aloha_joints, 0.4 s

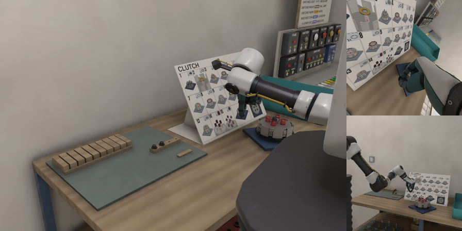R joints 8 36 94 -1 -90 82, 426 -538 130, 10 -1 -99, 15 -99 3, 1, tips 15 35 124, 16 57 125, 7 45 63, -10 42 56, -22 42 51. Torso joints 439. Base. Camera 19 395 512, 56 -74 -37, -80 -60 -1
[0.142, 0.628, 1.634, -0.026, -1.572, 1.425, 0.01, 0.015, 0.035, 0.124, 0.016, 0.057, 0.125, 0.007, 0.045, 0.063, -0.010, 0.042, 0.056, -0.022, 0.042, 0.051, 0.439, 0.000, 0.000, 0.000]

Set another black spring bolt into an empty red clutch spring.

[0.054, 0.923, 1.571, 0.278, -1.702, 1.690, 0.00, 0.017, 0.047, 0.120, 0.018, 0.046, 0.121, 0.007, 0.045, 0.062, -0.010, 0.042, 0.056, -0.021, 0.041, 0.051, 0.439, 0.000, 0.000, -0.001]
